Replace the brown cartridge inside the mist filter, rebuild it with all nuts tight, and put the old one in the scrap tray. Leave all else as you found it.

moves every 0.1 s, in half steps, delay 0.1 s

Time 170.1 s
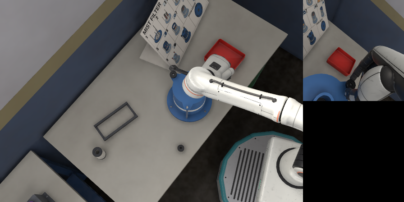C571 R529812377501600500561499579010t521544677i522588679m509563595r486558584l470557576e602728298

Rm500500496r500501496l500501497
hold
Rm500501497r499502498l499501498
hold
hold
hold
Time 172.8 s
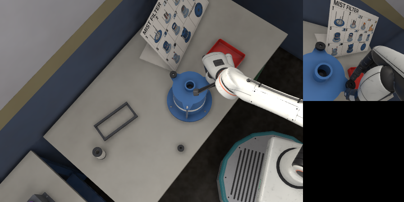C571 R529812376502600500476501597011t521543677i522588679m509564590r485561580l469559572e623726285

R500498500501472502500
R500496500501474502500
R502496499499474502500
R502498501499472502500
R502498501500472500500
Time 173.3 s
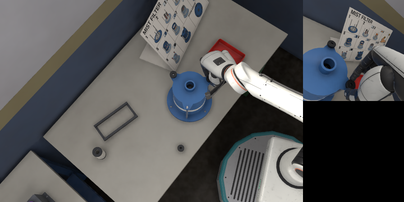C571 R529812376501600500451500587012t521543677i522587679m509564590r485561580l469559572e625726283

R502498499500474500500
R500498500499474502500
R502498501499474502500
R502498501499472502500
R502498501499472502500
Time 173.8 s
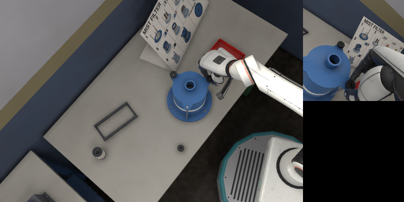C571 R529812376501600501430500571012t522543677i522587679m509564590r485561580l469559572e625726282

R500498500498472499500
R500498500498472499500
R502498501499472502500
R502498499499472502500
R502498501498472501500
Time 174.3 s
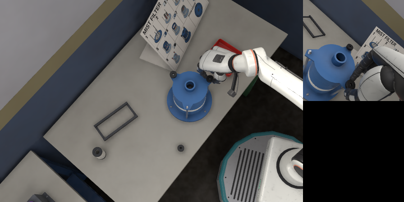C571 R529812376501600501413500550012t522543677i522587679m509564589r485561580l469559572e622726284

R500498500498468499500
R500498500498462499500
R500498500498458501500
R500498500498456501500
R500498500498456499500
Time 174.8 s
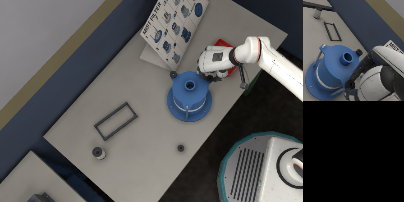C571 R530812376501600501401500515012t522542677i522587678m509564589r485561580l469559572e617726291

R501498498498458499500
R501500498498460499500
R502500499498460499500
R502498501496460499500
R500500500496462499500
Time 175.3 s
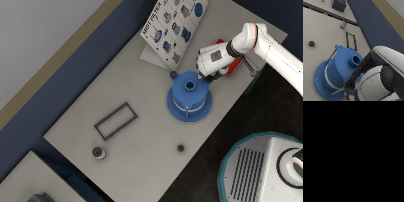C571 R530812376500600502403501476012t522543677i522587678m509564589r485561580l469559572e611727301

R501500498498462499500
R501498498498460499500
R500500500496460499500
R502500499496462499500
R502500499499462498500
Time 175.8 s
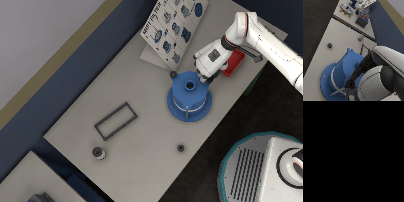C571 R530812376499600501418500443012t522543677i522587678m509564589r485561580l469559572e606729311

R501500498499460498500
R501500498499460498500
R501500498497468497500
R500500500497484497500
hold
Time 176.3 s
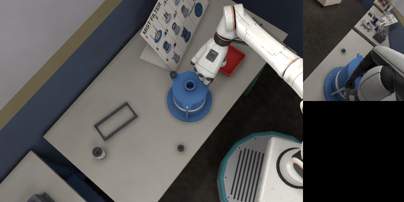C571 R530812376499600501438500421012t522543677i522587678m509564589r485561580l469559572e600733318

hold
R501498498500500500500
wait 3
R502496499
hold
R501498498500500500500
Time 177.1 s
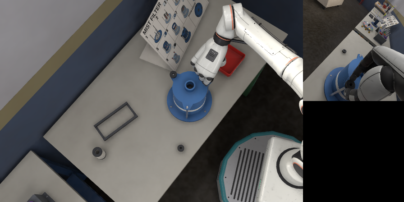C571 R530812376499600501439500421012t522542677i522587678m509564589r485561580l469559572e600733318

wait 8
R500498500
hold
hold
hold
hold
hold
hold
hold
Rt500508498i501492498
Rt500502499i500498499
Rt500499500i500501500
Rt500499500i500501500
Rt500498500i500502500
Rt500498500i500502500
Rt499497500i499503500
Rt499499500i499504500m500500503r500499502l500499502
Rt499501500m500500506r500498506l502496504
Ri500501500m500499505r500498505l501499506
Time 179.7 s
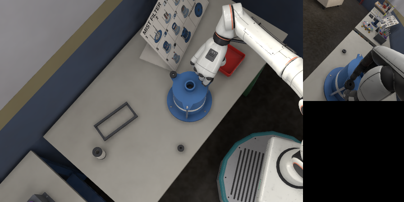C571 R530812376499600501439500421019t522538677i521593679m509563591r486560581l468559573e600733319

Rm500499510r500498509l501499504
Rm500500506l500499508
Rm499501506r500499506
Rm499500503r500500503
Rm500500503r500500503
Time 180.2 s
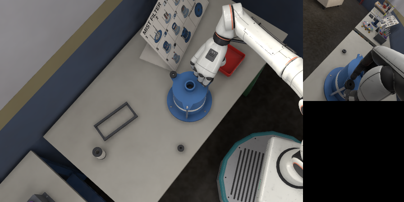C571 R530812376499600501439500421017t522540677i522594679m509563601r486557592l469555583e600733319

Rm500500503l501500501
Rm500500503
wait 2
R502500499500504500500
R502500499500518500500
R502498499500534500500
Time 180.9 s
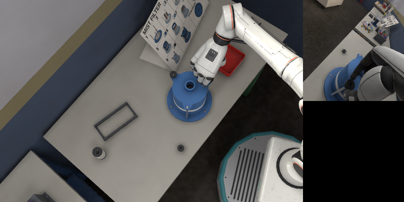C571 R530812376499600501436500423017t522540677i522593679m509562605r486557594l470555585e601732318

R503496497502540501500
R503496497502540501500
R501496498501540502500
R501498498501538502500
R502498499501538502500
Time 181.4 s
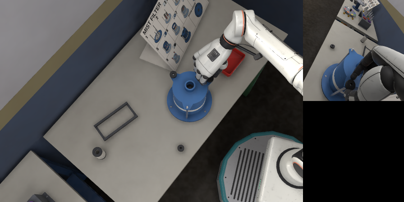C571 R530812376500600501413500451017t522540677i522593679m509562605r486557594l470555585e607728308

R502498499502540501500
R502498499502540501500
R501498498502538501500
R501496498504538501500
R501498498504540501500
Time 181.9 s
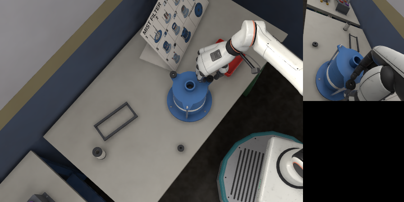C571 R530812376501600500401501486017t522540677i522593679m509562605r486557594l470555585e613726298

R501498498501540502500
R501498498502540501500
R501498498502542501500
R501498498502546501500
R501498498504546501500
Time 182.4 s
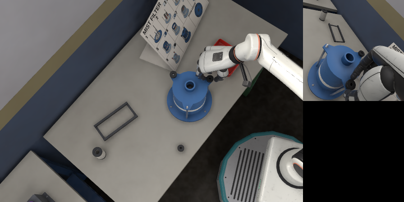C571 R530812375501600500403501526017t522540677i522593679m509562605r486557594l470555585e619726288

R501496498504544501500
R501496498502536499500
R498498499502528499500
R498498499502526501500
R500498500502526501500
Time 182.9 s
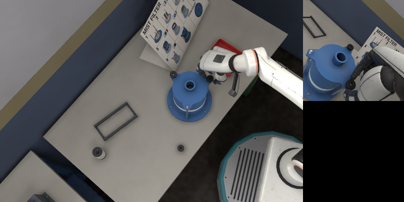C571 R529812375501600501418500558017t522540677i522593679m509562605r486557594l470555585e624726283

R501500498502526499500
R500500500501526498500
R500498500500526500500
R500498500502524501500
R501498498502524499500
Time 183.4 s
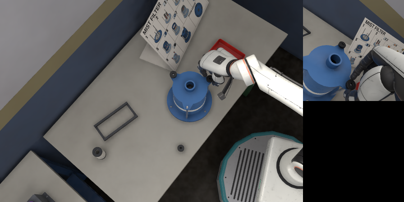C571 R529812376501600501436500576017t522540677i522593679m509562605r486557594l470555585e626726282

R501500498501524498500
R500500500500524500500
R500500500500524500500
R500498500501524498500
R500500500501528498500
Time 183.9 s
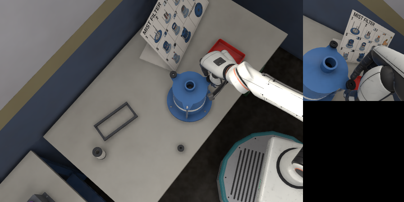C571 R529812376501600501455500589017t522540677i522593679m509562605r486557594l470555585e625726283

R500500500501534498500
R500500500500538500500
R500500500500540500500
R502500501499540498500
R500500500499538498500
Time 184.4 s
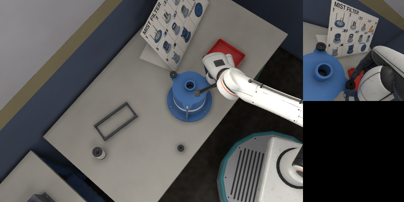C571 R529811376501600501488499599017t522540677i522593679m509562605r486557594l470555585e621726287

R500500500501538498500
R500502500501538498500
R500502500499536498500
R500500500499536498500
R501500498498536499500
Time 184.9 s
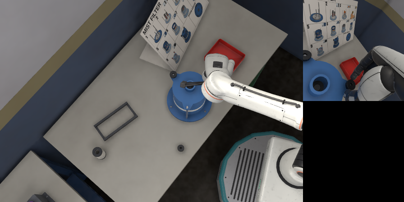C571 R529811376501600500524499597017t522540677i522593679m509562605r486557594l470555585e612726292

R501502498498536499500
R500502500499538498500
R500500500499538498500
R501500498498534499500
R501502498498520499500
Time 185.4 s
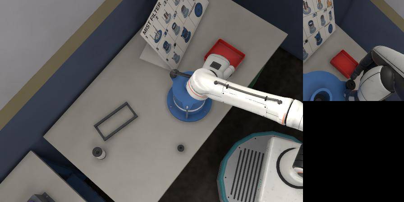C571 R529811377501600500557499582017t522540677i522593679m509562605r486557594l470555585e602728298

hold
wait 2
R502498499
hold
hold
Rt500501500i500497500
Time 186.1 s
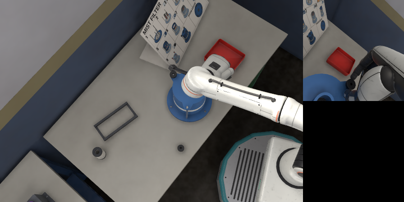C571 R529812376502600499562500579017t522540677i522593679m509562605r486557594l470555585e601728298

Rt500506500i500493500
Ri500493500
Rt500506500i500497499
Rt500502499i501494498
Rt500506498i501490497m500500498r500500498l500500499
Rt501509497i502487497m500499495r500500496l500500496
Rt501511497i502486496r500500496l501500496
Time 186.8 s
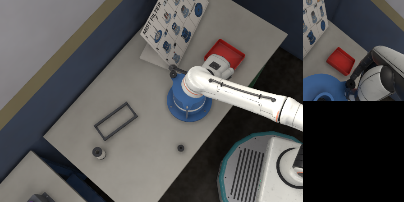C571 R529812377502600499562500579011t522544677i522589679m509562605r486557593l470555584e601728298

Rm500500495r500500496l501501496
Rm500500495r500500496l501501496
Rr500501496
R502498501m500500496r500501496l500501497
Rm500500496r500501496l500501497
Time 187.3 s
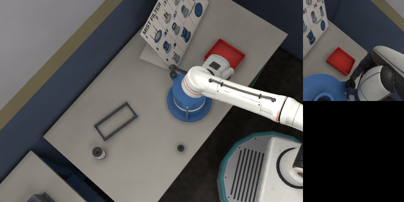C571 R529812377502600499562500579010t522544677i522589679m509562597r486557586l470556578e601728298

hold
Rm500500496r500501496l500501497
Rm500500496
hold
Rm500501497r499502498l500501498
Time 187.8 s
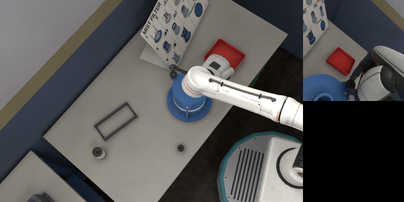C571 R529812377502600499562500579010t522544677i522589678m509562591r486559581l470558573e601728298

hold
hold
hold
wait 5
R501498498500496500500
R501498498500482500500
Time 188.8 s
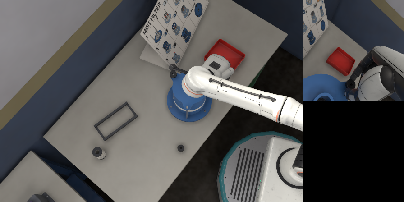C571 R529812377502600499561500580011t522544677i522589678m509563589r485560580l469559572e602728298

R500498500500468500500
R502498499500462500500
R504498499499462502500
R502498501501464502500
R502498501501464502500
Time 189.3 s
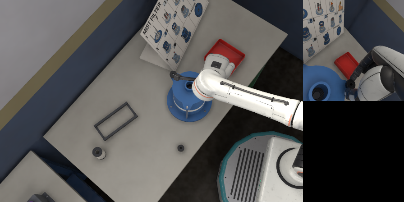C571 R529812376502600499531500595011t522544677i522588678m509563589r485560580l469559572e611726293

R502496499499462502500
R502496499500462500500
R502498501502464501500
R502496501501464502500
R502496499499462502500
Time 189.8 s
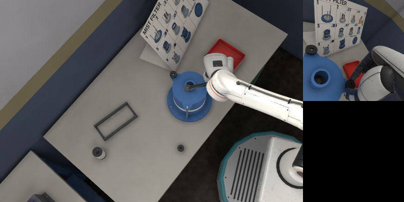C571 R529812376503600500495500600011t522544677i522588678m509563589r485560580l469559572e620726288

R502496501499462502500
R502496501501466502500
R502496501501470502500
R502498501499472502500
R502496501499474502500t499511497i502488497m500501500r500501499
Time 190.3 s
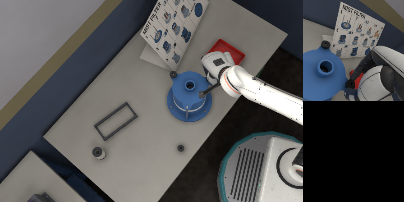C571 R529812376503600501464500593011t523543677i522588678m509563589r485560580l469559572e624726284

R502496499499474502500
R502498501499472502500
R502498501499472502500
R502496501499474502500
R502498501499474502500
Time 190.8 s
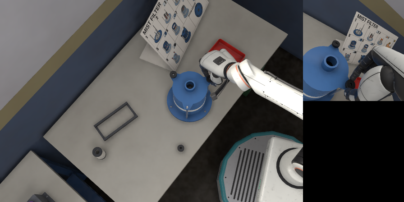C571 R529812376502600501441500581011t522543677i522588678m509564588r486561579l469559572e625726282

R502498501500472500500
R502496501500472500500
R502498501499474502500
R502498501499474502500
R502498501498472501500
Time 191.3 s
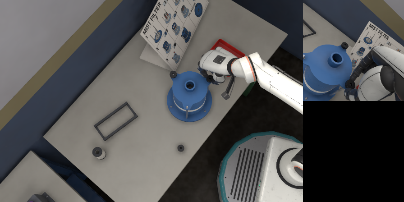C571 R530811376501600502422500563011t522543677i522588678m509564588r486561579l469559572e624726282

R500498500498472501500
R500498500498474499500
R502498501498472499500
R501498498498466501500
R501498498498462501500
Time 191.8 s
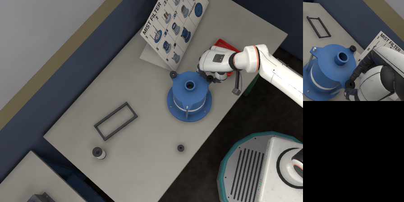C571 R530811376501600502408500538011t522543677i522588678m509564588r486561579l469559572e621726286

R500498500498458501500
R500498500498456501500
R500498500498456499500
R500498500498458499500
R500498500498460499500
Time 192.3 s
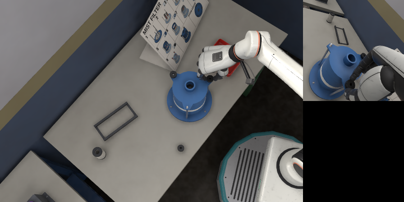C571 R530811376500600503400500498012t522543677i522588678m509564588r486561579l469559572e615726294

R501500498498460499500
R501500498496460499500
R500498500496462499500
R500498500496462499500
R501498498498462499500
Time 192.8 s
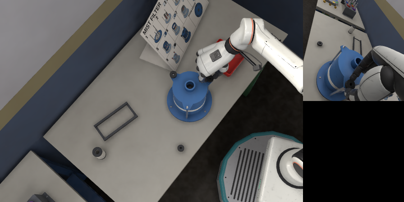C571 R530811376499600502408500462012t522543677i522588678m509564588r486561579l469559572e609728305

R501500498498462499500
R501500498496460499500
R500498500496460499500
R500500500499462498500
R501500498499462498500
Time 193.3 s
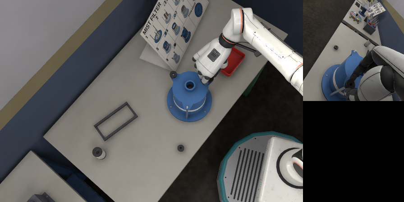C571 R530811376498600502428500431011t522543677i522588678m509564588r486561579l469559572e603731314

R501498498497468497500
R501500498497484497500
R501500498
hold
hold
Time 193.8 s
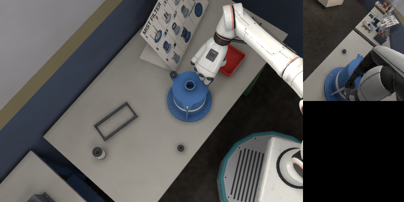C571 R530811376499600501439500421011t522543677i522588678m509564588r486561579l469559572e600733318

R501498498500500500500
hold
R502496499
hold
R501496498
R501498498
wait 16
Rt500506499i500494499
Rt500501500i500499500
Rt500499500i500501500
Rt500499500i500502500
Rt500498500i500502500
Rt500498500i500503500
Rt500497500
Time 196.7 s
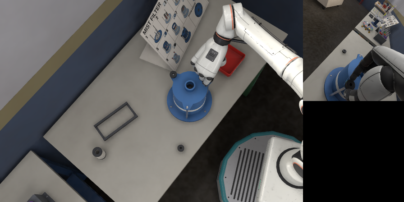C571 R530811376499600501439500421016t522541677i522591679m509564589r486561579l469559572e600733318

Rt500499500i500503500m500500503r500499502l500499502
Ri499501499m500498507r500498506l500499505
Rt500501499m500495508r500498505l501497509
Rm500499506r500498509l501499506
Rt500501500m500500504r500500506
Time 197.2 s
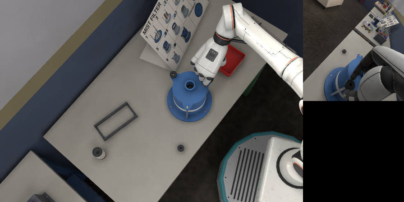C571 R530811376499600501439500421016t522540677i521594678m509560596r486559585l469557578e600733318

Ri500499500m500500503r500500505l500500502
Rm499500503r500500503l500500502
Rm499500503r500500503l500500502
Rm500500503r500499502l501500502
Rm500500503r500499502
Rm500500503l501499502
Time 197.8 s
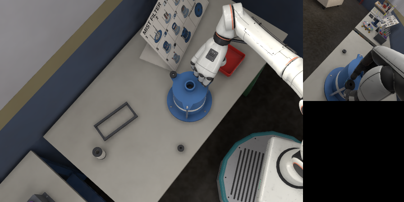C571 R530811376499600501439500421016t522540677i522593678m509560602r486557594l470556583e600733318

Rm500501503
hold
Rm500501502
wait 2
R502500499500510500500
R502500499500526500500
R502498499500536500500
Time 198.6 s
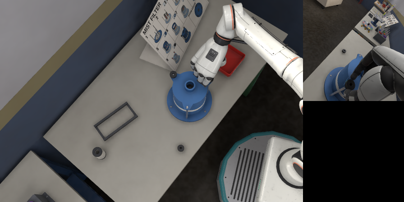C571 R530812376500600501434500425016t522540677i522593678m509561605r486557594l470556584e602732317

R501496498502538501500
R501496498501540502500
R501498498501540502500
R502498499502538501500
R502498499502538501500
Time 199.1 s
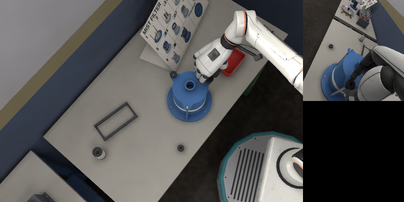C571 R530812376500600500411500454016t522540677i522593678m509561605r486557594l470556584e608728307

R502498499503538503500
R502498499503538503500
R501496498502540501500
R501496498502540501500
R501498498502540501500
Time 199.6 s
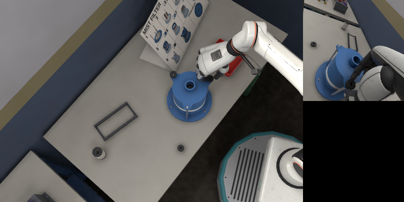C571 R530811376501600501401501489016t522540677i522593678m509561605r486557594l470556584e614726297

R501498496502540501500
R499498498502540501500
R501498498502544501500
R501498498502546501500
R501498498504546501500
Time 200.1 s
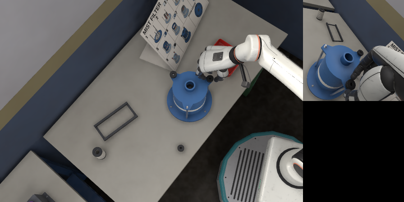C571 R530812375501600500405501530016t522540677i522593678m509561605r486557594l470556584e620726287

R499498498504540501500
R499498498502532499500
R500498500502528499500
R500498500502526501500
R501498498502526501500
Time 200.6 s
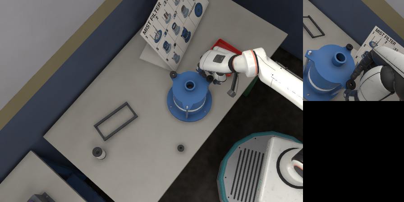C571 R530811376501600501420500560016t522540677i522593678m509561605r486557594l470556584e624726282

R501500498501526498500
R500498500501526498500
R500498500502526501500
R500498500502524501500
R500498500501524498500
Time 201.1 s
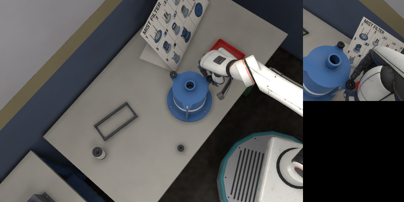C571 R529811376501600501438500578016t522540677i522593678m509561605r486557594l470556584e626726282

R500500500501524498500
R500500500501524498500
R500500500500524500500
R500500500500524500500
R500500500501530498500
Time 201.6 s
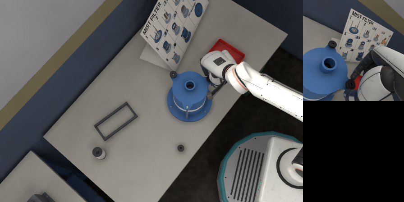C571 R529811376501600500458500591016t522540677i522593678m509561605r486557594l470556584e625726283

R500500500501536498500
R500500500501540498500
R500500500501540498500
R500500500501540498500
R500500500498538499500
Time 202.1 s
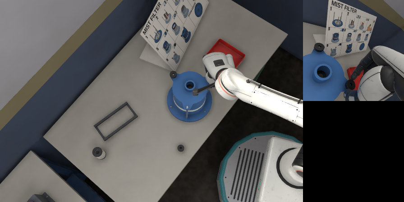C571 R529811376501600501492500600016t522540677i522593678m509561605r486557594l470556584e620726288

R500500500498538499500
R500500500499538498500
R501502498499538498500
R501502498499536498500
R501502498499536498500
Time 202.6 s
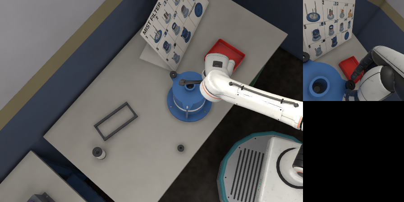C571 R529811376501600500529500596016t522540677i522593678m509561605r486557594l470556584e611726293

R500500500499538498500
R500500500499538498500
R501502498498536499500
R502502499498526499500
hold
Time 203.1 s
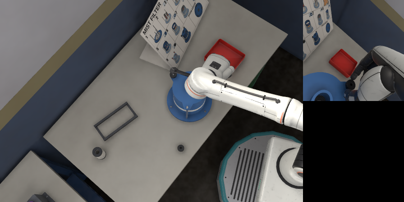C571 R529811376501600499560500580016t522540677i522593678m509561605r486557594l470556584e602728298

hold
hold
hold
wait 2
Rt500505500i500497500
Rt500506500i500495500
